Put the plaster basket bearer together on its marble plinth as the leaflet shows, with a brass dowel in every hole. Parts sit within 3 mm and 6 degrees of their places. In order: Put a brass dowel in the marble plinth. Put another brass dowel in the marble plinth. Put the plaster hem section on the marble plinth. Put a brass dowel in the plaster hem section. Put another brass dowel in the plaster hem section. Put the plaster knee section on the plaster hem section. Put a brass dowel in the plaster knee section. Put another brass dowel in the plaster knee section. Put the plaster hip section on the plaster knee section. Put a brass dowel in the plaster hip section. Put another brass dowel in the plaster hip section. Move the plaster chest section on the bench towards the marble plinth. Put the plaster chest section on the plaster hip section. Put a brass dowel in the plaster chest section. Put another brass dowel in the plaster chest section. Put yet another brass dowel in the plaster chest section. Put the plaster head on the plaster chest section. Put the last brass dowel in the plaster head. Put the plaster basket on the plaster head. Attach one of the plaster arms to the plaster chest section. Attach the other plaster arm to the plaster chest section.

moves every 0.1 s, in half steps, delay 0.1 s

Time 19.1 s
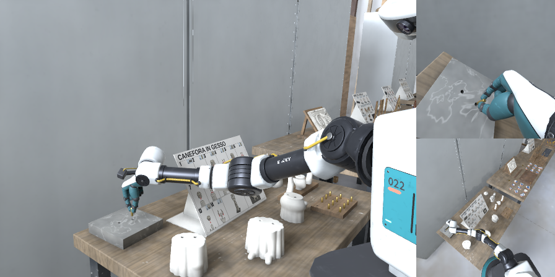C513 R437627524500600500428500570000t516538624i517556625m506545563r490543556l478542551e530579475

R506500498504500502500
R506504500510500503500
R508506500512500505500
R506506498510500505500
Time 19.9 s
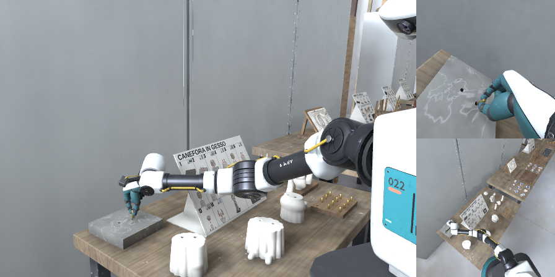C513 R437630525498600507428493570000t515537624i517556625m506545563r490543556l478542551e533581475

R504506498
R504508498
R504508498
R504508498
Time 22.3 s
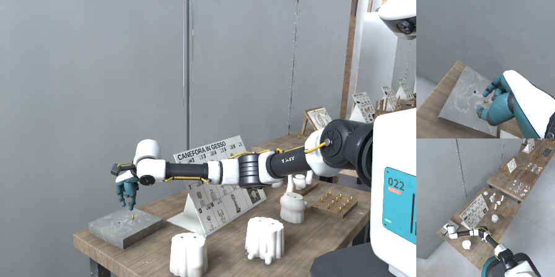C513 R437614505500600505426496567013t515527624i515567625m507543573r490540565l479540558e537577481

R521430381496492498500r500500501
R525434385496492500500
R527438391496492502500
R525448413498494502500
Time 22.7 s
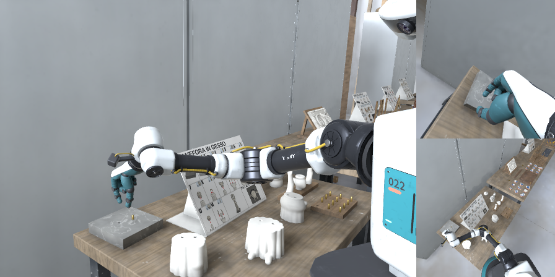C513 R441601481500600503422498563012t515528625i515567625m507543574r490540566l479540559e538574483

R520460435498494502500
R512474463
R505488484
hold
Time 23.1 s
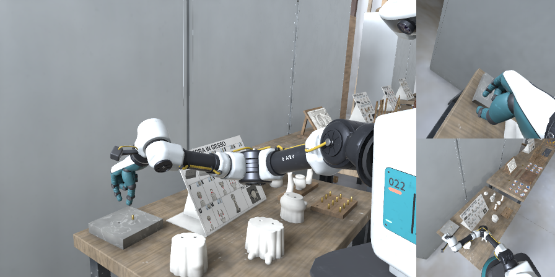C513 R445594470498600503421497561012t515528625i515567625m507543574r490540566l479540559e537575482

hold
hold
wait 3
R500496500
hold
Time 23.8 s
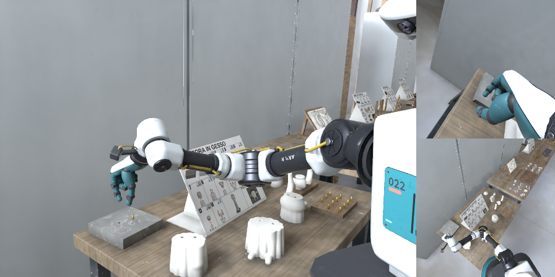C513 R444595469499600502420498561012t515528625i515567625m507543574r490540566l479540559e536575481

hold
hold
B500500498
B500502492
B499504482
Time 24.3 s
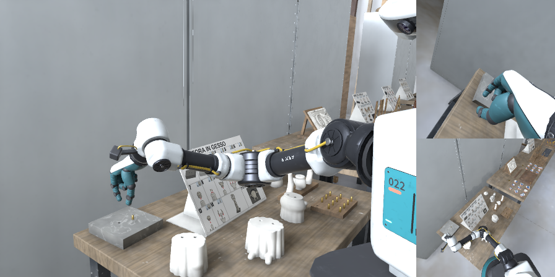C513 R444595470499600502421498561012t515528625i515567625m507543574r490540566l479540559e536576481

B499506473
B499508464
B499510456
B498512448
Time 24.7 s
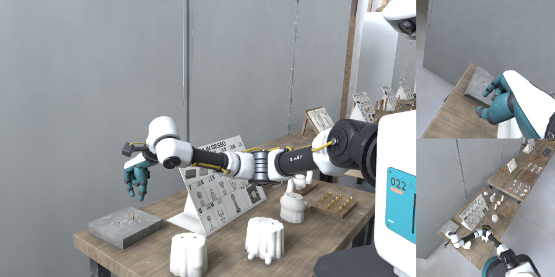C513 R453595480499600502426498567012t515528625i515567625m507543574r490540566l479540559e546575484

B498514440
B498514435
B498515430
B498517426
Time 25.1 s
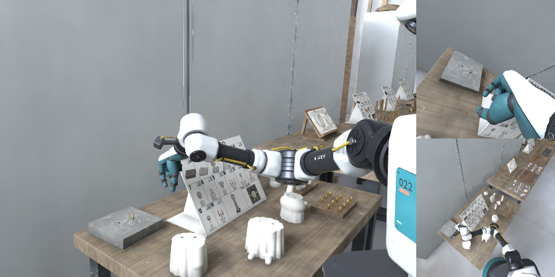C513 R476594499499600502439498579012t515528625i515567625m507543574r490540566l479540559e568575486

B498518423
B498518421
B498518419
B498518420
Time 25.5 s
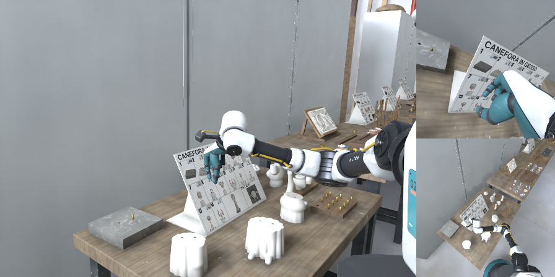C513 R506595516500600502456498590012t515528625i515567625m507543574r490540566l479540559e597576484

B498517421
B498517423
B498517427
B499516432
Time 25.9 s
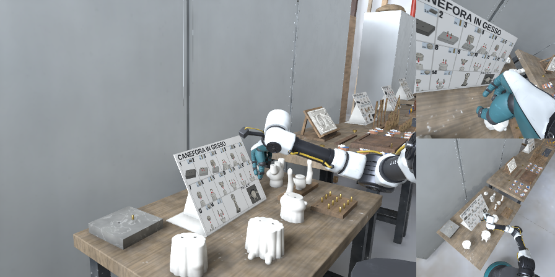C513 R551595528500600502482498598012t515528625i515567625m507543574r490540566l479540559e626575475

B499514438
B498512444
B498511450
B499509459
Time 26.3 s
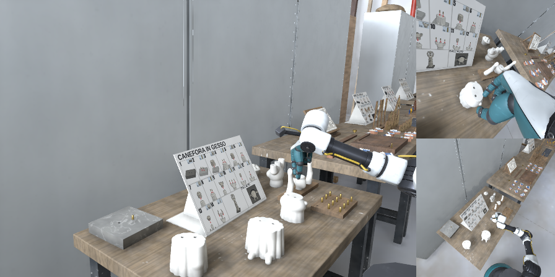C513 R580594529501600502499498600012t515528625i515567625m507543574r490540566l479540559e647575462

B499507468
R498496498 B499505476
B500503486
hold
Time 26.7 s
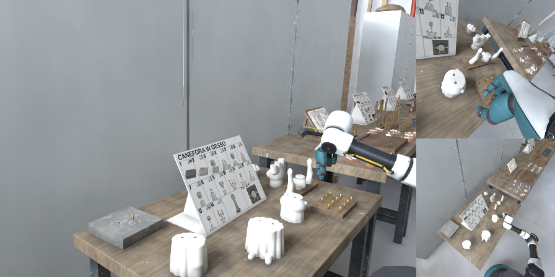C513 R601594527501600502512498599012t515528625i515567625m507543574r490540566l479540559e658575454

hold
hold
hold
R502496500
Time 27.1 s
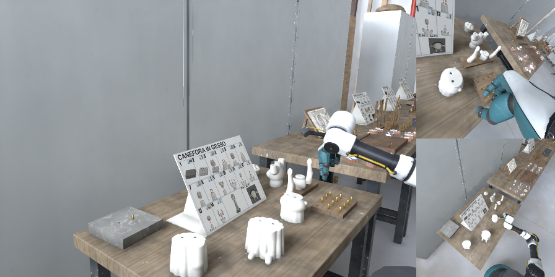C513 R602595527501600502512498599012t515528625i515567625m507543574r490540566l479540559e658575453

R509506515
R520520535498500502500
R531534556496500502500
R540546569496502502500
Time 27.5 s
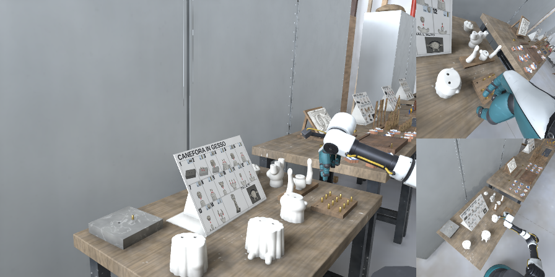C513 R605598532501600501512499599012t515528625i515567625m507543574r490540566l479540559e658576454

R545554577498500502500
R549560581500498500500
R551568577
R548574569502496498500
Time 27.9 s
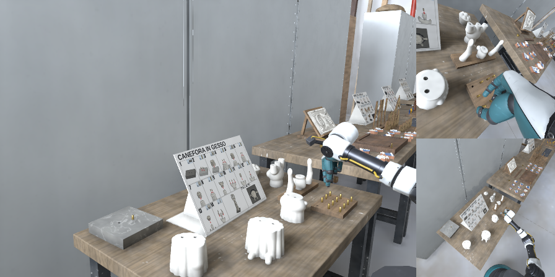C513 R614610549500600498512502599012t515528625i515567625m507543574r490540566l479540559e650581455

R541572557504494498500
R533570546504494500500
R524568530504496500500
R513566515
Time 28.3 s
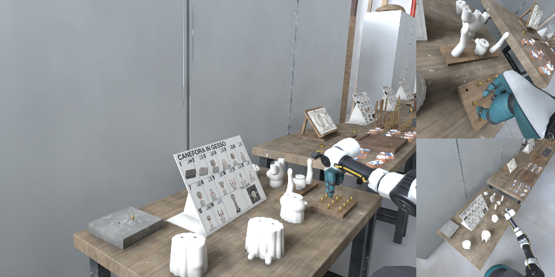C513 R622625561500600498508502600012t515528625i515567625m507543574r490540566l479540559e638583457

R506558504504498498500
R502544498
R500522496
hold
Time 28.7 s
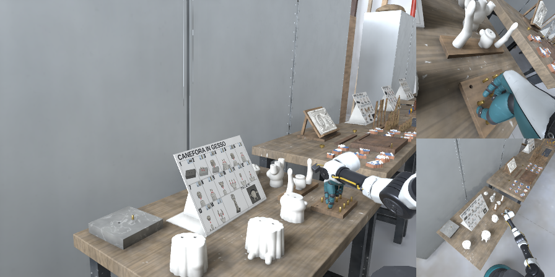C513 R623636562500600500507500600012t515528625i515567625m507543574r490540566l479540559e632584457

hold
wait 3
R502496494
hold
hold
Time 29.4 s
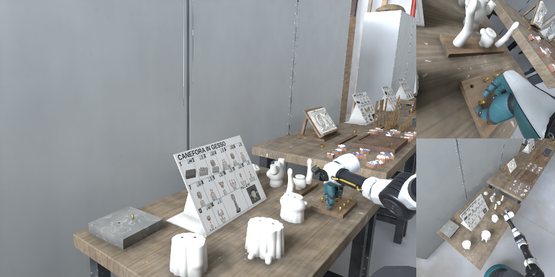C513 R623638562500600500507500600012t515528625i515567625m507543574r490540566l479540559e631584457

R500494494
hold
hold
Rt500506500i500496500
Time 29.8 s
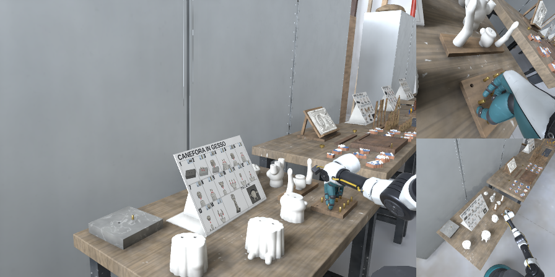C513 R623638562500600500507500600012t515528625i515567625m507543574r490540566l479540559e632585457

hold
Rt500506500i500495500
Rt500505500i501495500
Rt500505500i501495500
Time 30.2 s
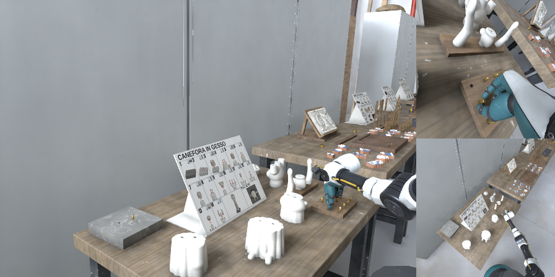C513 R623637562500600500507500600004t515534625i515562625m507543574r490540566l479540559e632585457

Rt500505500i501495500
Rt500505500i500495500
Rt500501499i500498500
Rt500505498i500495498
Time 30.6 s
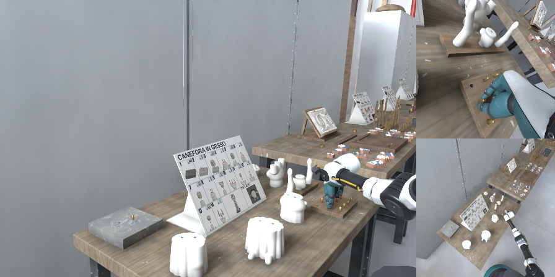C513 R623637562500600500507500600000t515538625i516558626m507544574r490540566l479540559e632585457

Rt501510496i502491496m500500497r500500497l500500498
Rt501511496i502491496l501500497
Rm500500497r500500497
Ri501491497m500500497r500500497l501501498
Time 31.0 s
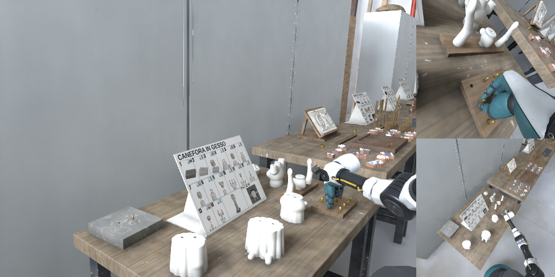C513 R623637562500600500507500600000t515539624i517557625m507544572r490540564l479540558e632585457

Rm500500497r500500497l500500498
Rm500500497r500500497l500500498
R500492496
R500478496m500500497r500501497l500501498
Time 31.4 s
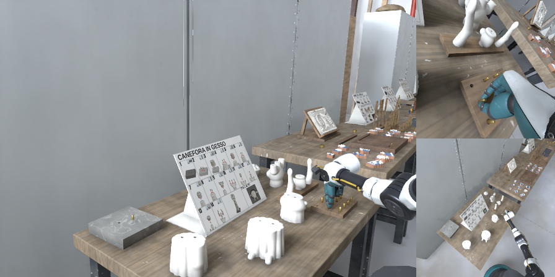C513 R623637562500600500507500600000t515539624i516557625m507544568r490540560l479540555e632585457

R498460496
R492442496
R482430493500498496500m500500497r499501498l500501498
R461414488500494492500
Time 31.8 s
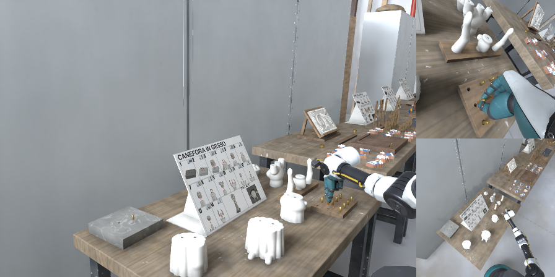C513 R622629562501600500507500600000t515539624i516557625m507544565r490541558l479541553e634584457

R439402482503492490500
R420402471502490494500m500501499r500502499
R406412458502488498500
R399432442498486500500
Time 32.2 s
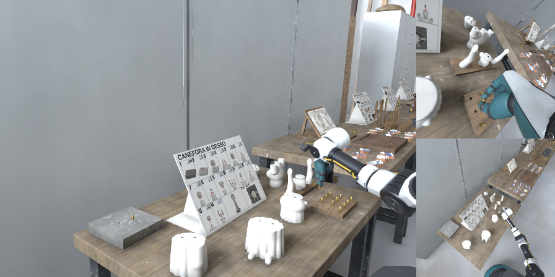C513 R609611558506600502501498600000t515539624i516557625m507544563r490542556l478542551e632583458

R394450431496486502500
R397464422496486502500
R399470416496486504500
R403470414496486504500
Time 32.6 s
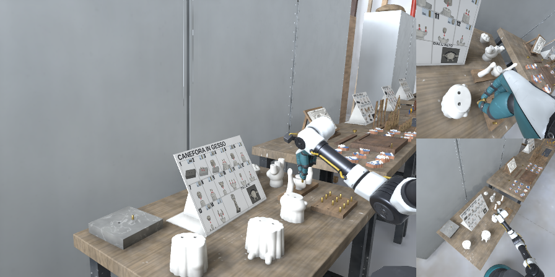C513 R588602544505600502491499600000t515539624i516557625m507545563r490543556l478542551e625587456

R413470419496486506500
R430472432498488506500
R449476447498492506500
R472484468
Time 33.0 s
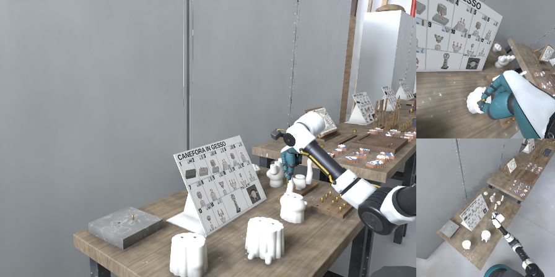C513 R573597530502600501483500599000t515539624i516557625m507545563r490543556l478542551e616593452

R491492487500498502500
hold
hold
hold
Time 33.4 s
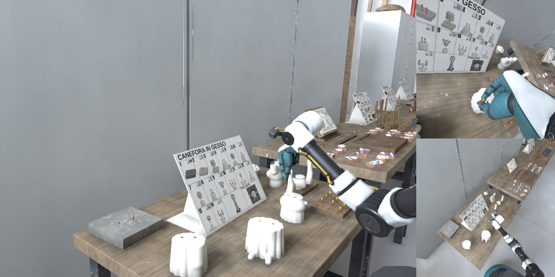C513 R569595526500600500482500598000t515539624i516557625m507545563r490543556l478542551e614594451

hold
hold
R498498498
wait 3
B503503498
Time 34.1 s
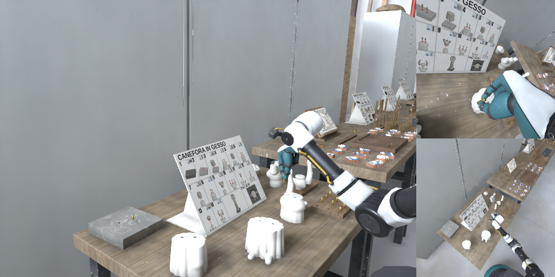C513 R569596526500600500481500598000t515539624i516557625m507545563r490543556l478542551e614594451

B510511494
R496496498 B520523489
B529532484
B535538481
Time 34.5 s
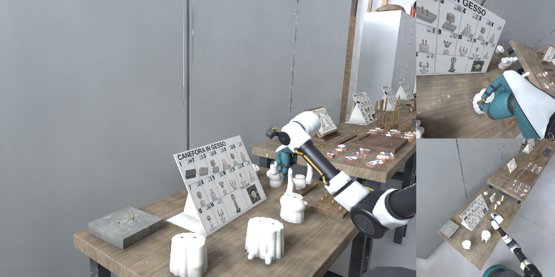C513 R565595526499600500484500599000t515539624i516557625m507545563r490543556l478542551e608594449

B537540480
Rt500508498i501490497 B535537481
B527529485
B518520490
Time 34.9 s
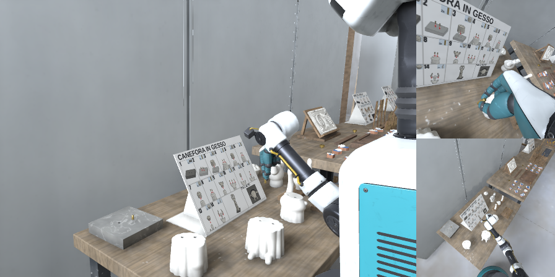C513 R551595525500600500490500599000t515539624i516557625m507545563r490543556l478542551e592594446

B508508495
hold
B500500500
B501501499
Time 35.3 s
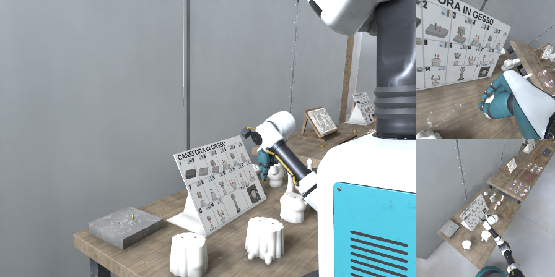C513 R550595525500600500491500600000t515539625i516557625m507545563r490543556l478542551e589593445

B502502499
B502504499
B503504498
B504504498
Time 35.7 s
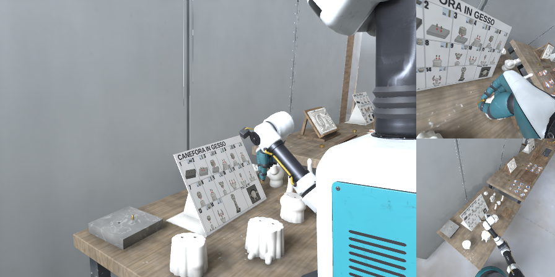C513 R549596525500600500491500600000t515539625i516557625m507545563r490543556l478542551e586594445

B504505498
B505506497
B506506497
Rt501510497 B506506497
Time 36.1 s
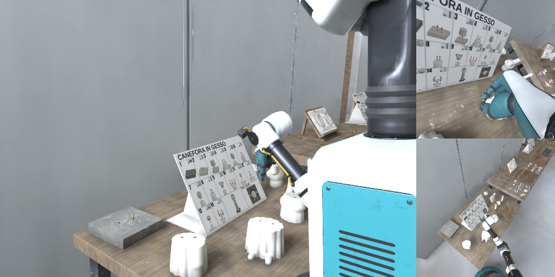C513 R548596525500600500492500600000t515539625i516557625m507545563r490543556l478542551e584594444

B506507496
B506507496
B506507496
B507507496
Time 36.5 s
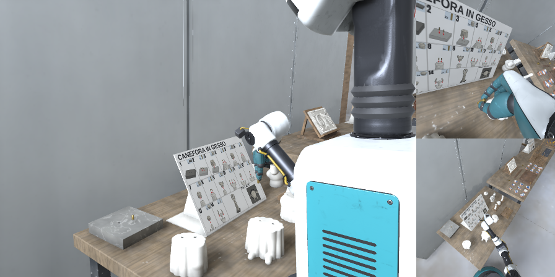C513 R546595525500600500493500600000t515539625i516557625m507545563r490543556l478542551e582594444

B507508496
B507508496
B507508497
B507508496
